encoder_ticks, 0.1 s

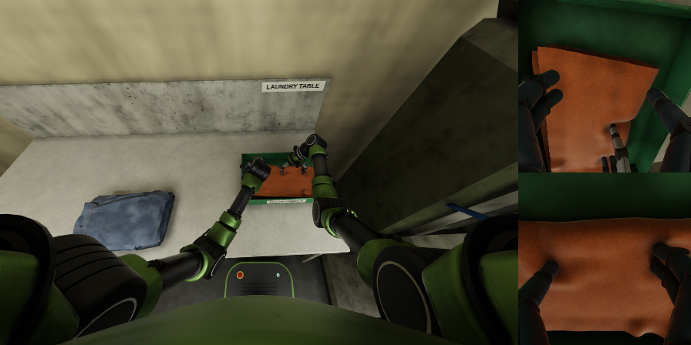R joints 4 30 60 40 -94 84, 637 -190 38, 0 0 -100, 5 -100 0, 105, tips 0 -62 146, 12 60 146, -12 60 147. L joints -29 11 94 -28 -60 -145, 587 3 92, 20 0 -98, 98 2 20, 98, tips 0 58 146, 12 -58 147, -12 -56 146. Torso joints 690. Base. Head 0 57. Camera 104 -1 862, 54 0 -84, 0 -100 0
2095,2384,2727,2503,982,3006,105,0,-62,146,12,60,146,-12,60,147,1713,2169,3113,1733,1369,400,98,0,58,146,12,-58,147,-12,-56,146,690,0,0,2048,2048,2701

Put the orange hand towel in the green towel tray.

2098,2374,2772,2500,985,3073,99,0,-59,145,12,55,146,-12,55,147,1727,2197,3070,1756,1382,378,77,0,46,146,12,-47,147,-12,-43,146,690,0,0,2048,2049,2701
